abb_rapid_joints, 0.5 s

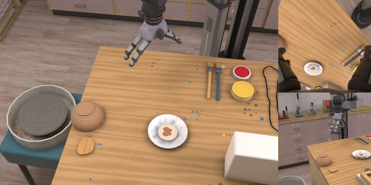R joints 80 165 184 0 -90 -166, 200 -815 164, 0 0 -100, 6 100 0, 126, tips 18 -100 127, 18 102 129, -18 102 129, -18 -102 129. Torso joints 940. Camera 873 -1312 1007, -52 33 -79, 57 82 -4
MoveAbsJ [79.5,164.8,184.2,-0.2,-90.1,-166.4], vmax, fine, tool0;
g_MoveTo 126.1;
Set_thumb [18.4,-100.1,127.4];
Set_index [18.4,102.4,128.8];
Set_middle [-18.4,102.4,128.8];
Set_ring [-18.4,-102.4,128.8];
Set_torso [939.8];

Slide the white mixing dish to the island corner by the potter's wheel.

MoveAbsJ [74.5,192.6,211.4,0.0,-90.1,-156.8], vmax, fine, tool0;
Set_thumb [18.4,-101.6,126.6];
Set_index [18.4,102.8,128.5];
Set_middle [-18.4,102.8,128.5];
Set_ring [-18.4,-102.8,128.5];
